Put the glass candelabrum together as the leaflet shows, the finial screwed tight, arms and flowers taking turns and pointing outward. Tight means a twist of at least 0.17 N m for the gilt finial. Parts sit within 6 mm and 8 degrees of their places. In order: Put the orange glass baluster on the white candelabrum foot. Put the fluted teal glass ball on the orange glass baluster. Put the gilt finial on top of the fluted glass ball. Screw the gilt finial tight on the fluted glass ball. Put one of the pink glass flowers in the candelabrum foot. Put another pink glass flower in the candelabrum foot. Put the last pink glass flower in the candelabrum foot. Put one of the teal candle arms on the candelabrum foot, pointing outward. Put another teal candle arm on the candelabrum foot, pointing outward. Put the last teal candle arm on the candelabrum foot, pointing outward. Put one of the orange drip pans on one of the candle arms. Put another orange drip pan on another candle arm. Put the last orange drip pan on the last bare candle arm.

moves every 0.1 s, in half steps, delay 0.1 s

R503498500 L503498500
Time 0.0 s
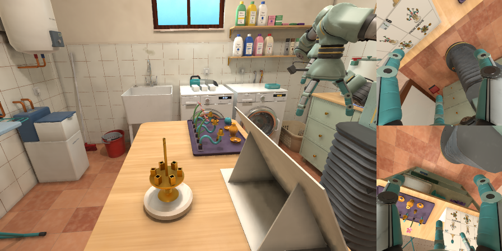C522 R642532460500600500495500400142t500418647i571541647m429541647e662501521 L602544391500600500505500600142t500582647i571459647m429459647e649503341

R503496500 L503496500
R503488500e498492499 L503488500e496492505
R503478500e498482499 L503478500e496482505
R503466500e497468500 L503464500e496470505
R503456500e496458499 L503454500e496460505
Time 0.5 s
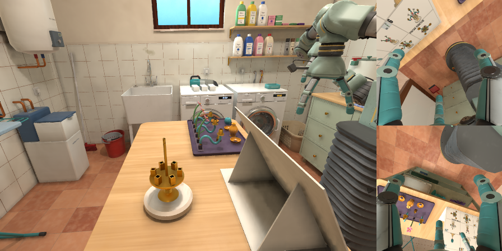C522 R642530460500600500495500400142t500418647i571541647m429541647e663499521 L602542391500600500505500600142t500582647i571459647m429459647e649501341

R503444500e498450499 L503444500e498450506
R503436500e501442496 L503436500e501444508
R503436500e504442495 L503436500e501444508
R503442500e500446497 L503442500e498448506
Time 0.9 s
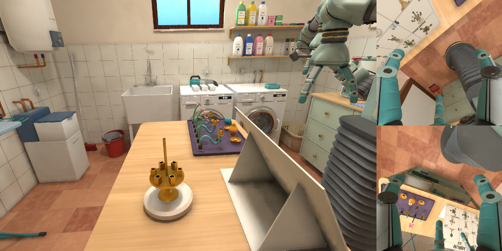C522 R642521460500600500494500400142t500418647i571541647m429541647e663491521 L602532391500600500505500600142t500582647i571459647m429459647e649493341

R503444500e498448499 L503444500e496450505
R503444500e497448497 L503444500e496448505
R503446500e496450499 L503446500e496450505
R503446500e498448499 L503446500e496450505
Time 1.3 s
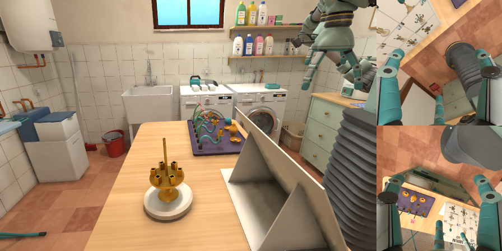C522 R642511460500600500494500400142t500418647i571541647m429541647e663482520 L602523391500600500505500600142t500582647i571459647m429459647e649484341

R503448500e497450500 L503448500e496450505
R503444500e498448499 L503444500e496450505
R503446500e496450499 L503444500e496450505
R503446500e496450499 L503446500e495450503
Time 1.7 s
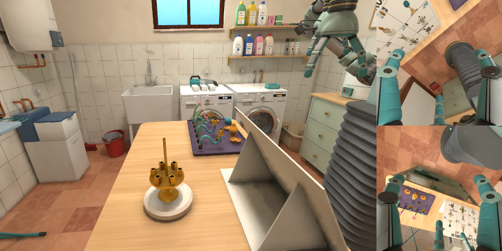C522 R642502460500600500494500400142t500418647i571541647m429541647e663473520 L602514391500600500505500600142t500582647i571459647m429459647e650475341

R503446500e496448499 L503446500e496448505
R503444500e498446499 L503444500e496448505
R503444500e498448499 L504444501e496448505
R503444500e498448499 L504444501e496450505
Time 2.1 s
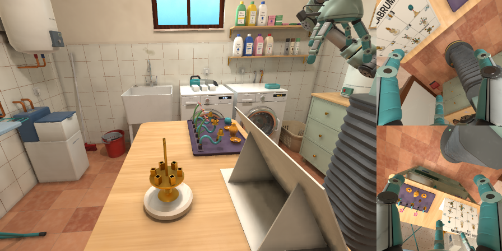C522 R642493460500600500495500400142t500418647i571541647m429541647e663464520 L602505391500600500505500600142t500582647i571459647m429459647e650466341

R503446500e497448497 L504446501e496450505
R503446500e496450499 L503446500e496450505
R503446500e496448499 L503446500e496448505
R503446500e496448499 L503446500e495448503
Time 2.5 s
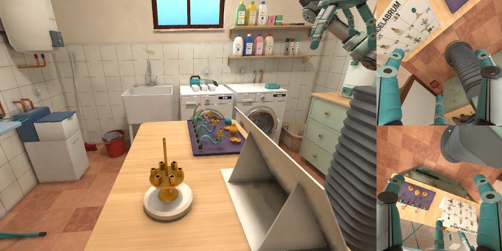C522 R642484460500600500494500400142t500418647i571541647m429541647e663455520 L602496391500600500505500600142t500582647i571459647m429459647e650457341

R503442500e498446499 L503442500e496446505
R503444500e498448499 L503444500e496448505
R503446500e496450499 L503446500e496452505
R503454500e494456500 L503454500e493456502
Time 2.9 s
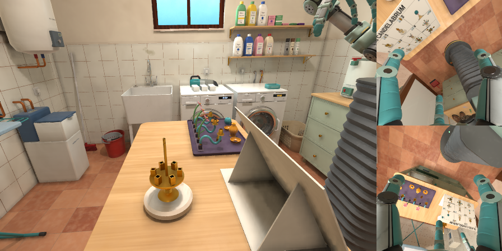C522 R641475460500600500494500400142t500418647i571541647m429541647e663446520 L602487391500600500505500600142t500582647i571459647m429459647e650448341

R503464500e490464502 L503464500e491464498
R503476500 L503476500e493476499
hold
hold
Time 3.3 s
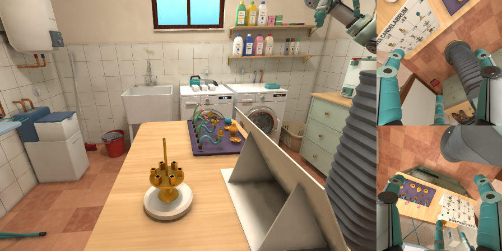C522 R641470460500600500494500400142t500418647i571541647m429541647e662439521 L602481391500600500505500600142t500582647i571459647m429459647e649441341

hold
hold
hold
hold
B500500499
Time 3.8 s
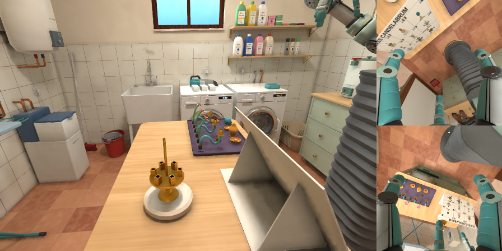C522 R641470460500600500494500400142t500418647i571541647m429541647e662438521 L602481391500600500505500600142t500582647i571459647m429459647e649440341

B502502494
B506505485
R501498498 B510508475
B513510465
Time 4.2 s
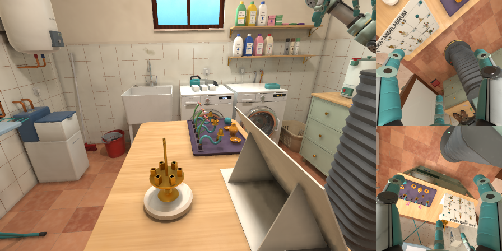C522 R642469462500600500492500400142t500418647i571541647m429541647e663438521 L600481394500600500508500600142t500582647i571459647m429459647e646440341

B517513456
B521516448
B523518441
B525519434
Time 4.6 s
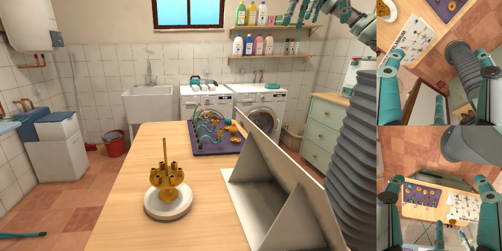C522 R639470468500600500478500402142t500418647i571541647m429541647e668438524 L588481406500600500521500598142t500582647i571459647m429459647e629440348

B528520428
B530521424
B532523421
B533523418
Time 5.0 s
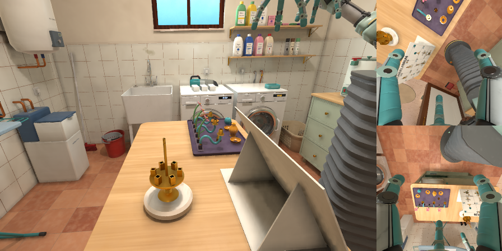C522 R638470479500600500458500409142t500418647i571541647m429541647e678438527 L575481429500600500542500591142t500582647i571459647m429459647e603440363

B533523417
B532523418
B532523419
B531523421
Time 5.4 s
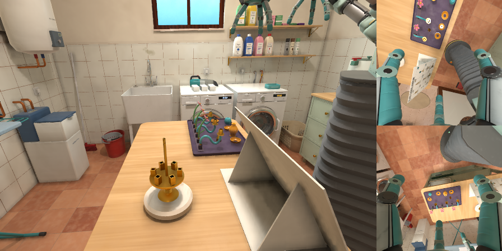C522 R638470491500600500437500423142t500418647i571541647m429541647e690438529 L566481458500600500563500578142t500582647i571459647m429459647e577440387

B529522425
B527520430
B525518436
B522516443
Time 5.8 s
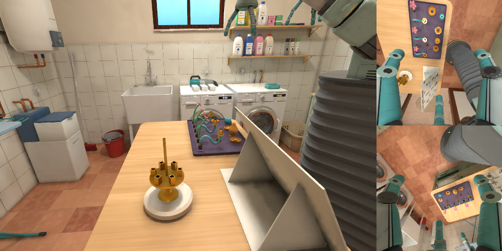C522 R642470502500600500421500438142t500418647i571541647m429541647e701438527 L564481485500600500578500562142t500582647i571459647m429459647e560440414

B519514451
B516512460
B512510469
B508507478
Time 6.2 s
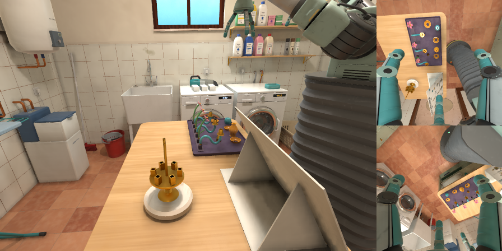C522 R646470508500600500414500450142t500418647i571541647m429541647e708438524 L566481503500600500586500551142t500582647i571459647m429459647e551440434

B505504487
hold
hold
hold
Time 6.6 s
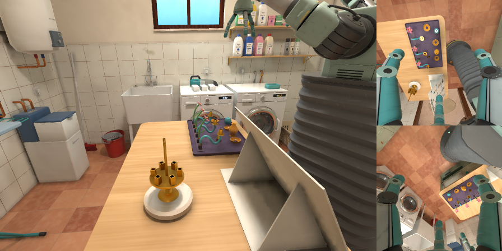C522 R647470509500600500412500452142t500418647i571541647m429541647e710438524 L567481506500600500588500548142t500582647i571459647m429459647e549440440

hold
hold
hold
hold
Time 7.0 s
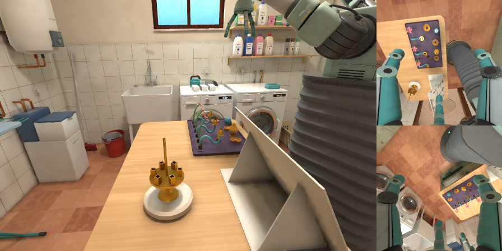C522 R647470509500600500412500452142t500418647i571541647m429541647e710438524 L568481506500600500588500548142t500582647i571459647m429459647e549440440

hold
hold
hold
hold
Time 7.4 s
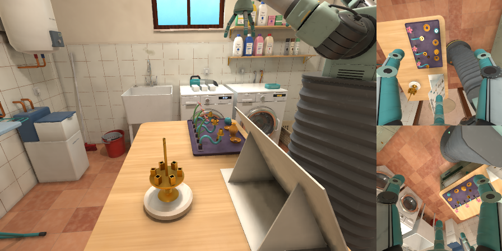C522 R647470509500600500412500452142t500418647i571541647m429541647e710438524 L567481506500600500588500548142t500582647i571459647m429459647e549440440

hold
hold
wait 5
L501498493504500498500
L499502489508498496500t500496500i497502500m503502500
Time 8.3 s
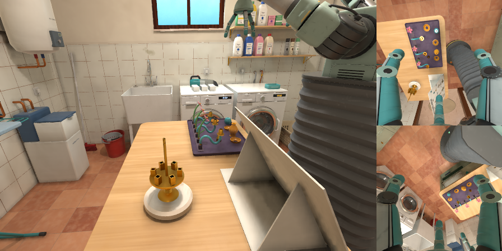C522 R647470509500600500412500452142t500418647i571541647m429541647e710438524 L567481506500600500588500548142t500582647i571459647m429459647e549440440

L497526482514496493500t500493503i490506504m510506504
L495556478516494493500t500497500i498501500m502501500
L493588471515494492500t500492499i493504499m507504499
L492610467512492495500t500496501i494503502m506503502
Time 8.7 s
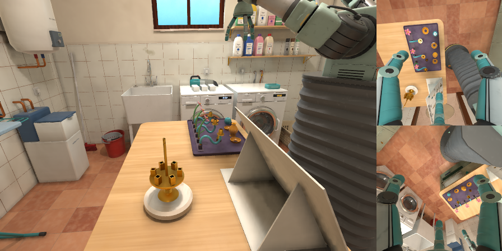C522 R647470509500600500412500452142t500418647i571541647m429541647e710438524 L567487504503600507586494550136t500576648i565462648m435462648e543445436

L491622464507492495500t500501499i501499499m499499499
L494626464501490498500t500495499i496502499m503502499
L494628464497490500500t500491499i495503498m505503498
L496628465496490502500t500490500i493504499m507504499
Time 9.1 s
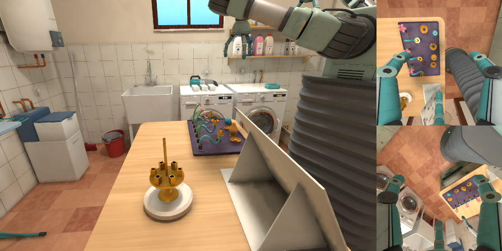C522 R647470509500600500412500452142t500418647i571541647m429541647e710438524 L565508499505599511583490554123t500570647i560465648m440465648e533459430

L496628465494492500500t500492499i492505499m508505499
L494628464494492500500t500494500i491505500m509505500
L493630465493492502500t500495500i490506500m510506500
L493630465493490502500t500494500i490506500m510506500
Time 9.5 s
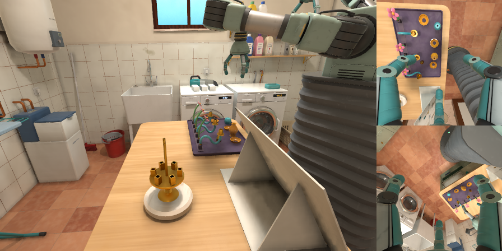C522 R647470509500600500412500452142t500418647i571541647m429541647e710438524 L564530493504600508581492559101t500560647i550471647m450471647e527471428

L493628465493490502500t500493500i490506500m510506500
L493628465493492502500t500493500i490506500m510506500
L494626466495492503500t500492500i490506500m510506500
L496626468495492503500t500492500i489506500m511506500
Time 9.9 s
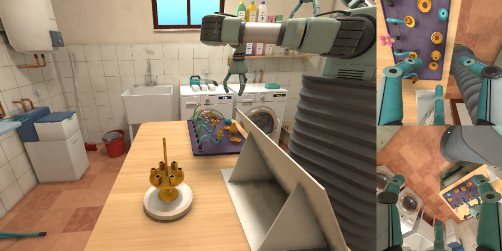C522 R647470509500600500412500452142t500418647i571541647m429541647e710438524 L562552488502600504577496563077t500551647i538478647m462478647e524483426

L496616471495492503500t500489500i495503500m505503500
L496602473496494502500t500488500i496503500m505503500
L497582479496496502500t500494499i497502499m503502499
L499562486t500492498i486508496m514508496
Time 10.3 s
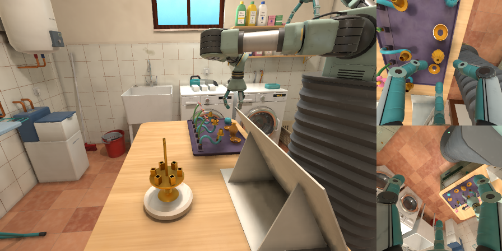C522 R647470509500600500412500452142t500418647i571541647m429541647e710438524 L561571483501600501575499566055t500538647i530483647m470483647e524495425

L499544492499498502500t500497500i499500500m501500500
L502530494t500493499i493504498m507504498
L501520496t500499501i506497502m494497502
L503512497i505497501
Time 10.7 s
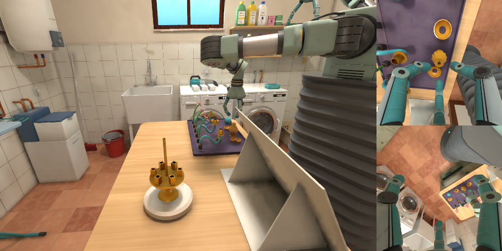C522 R647470509500600500412500452142t500418647i571541647m429541647e710438524 L561579482500600500574500567040t500532646i523487645m477487645e524500425

L501506498
hold
hold
hold
hold
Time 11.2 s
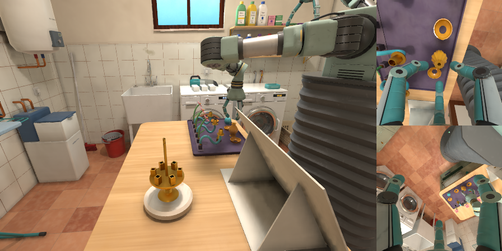C522 R647470509500600500412500452142t500418647i571541647m429541647e710438524 L561581482500600500574500567050t500533647i529483646m472484647e524501425

hold
L504496498
L504494498
hold
hold
L503496497
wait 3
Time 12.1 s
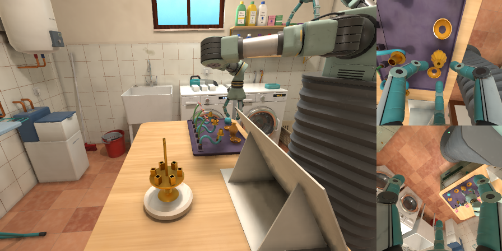C522 R647470509500600500412500452142t500418647i571541647m429541647e710438524 L561580481500600500574500567050t500533647i529483646m472484647e524501425

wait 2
L504510498500500506500
L504524498501500511500t500499500i499500500m502501500
L504542498501500511500t500496499i495503499m506503498
L503554500501500508500t500497500i498501500m502501500
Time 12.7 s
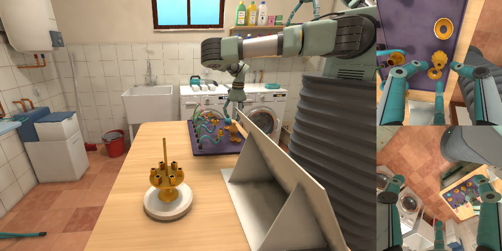C522 R647470509500600500412500452142t500418647i571541647m429541647e710438524 L561583481496600500574503567049t500532647i528484646m472484647e525502426

L500554497t500497499i497502499m504502499
L500544497t500498501i498501501m502501501
L500526497t500490501i491505501m509505501
L501512498502500501500t500489501i491505501m510505501
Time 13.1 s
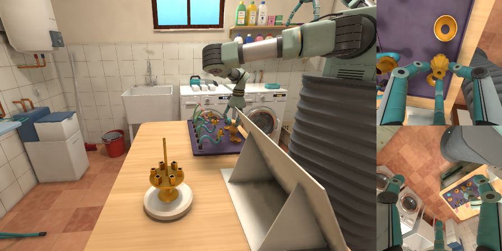C522 R647470509500600500412500452142t500418647i571541647m429541647e710438524 L561592481494600500574504567040t500528647i525486646m477487647e526507428

Lt500487500i489506500m511506500
Lt500497499i497502499m503502499
Lt500495497i494504497m506504496
L501496498t500491494i489506493m512508492
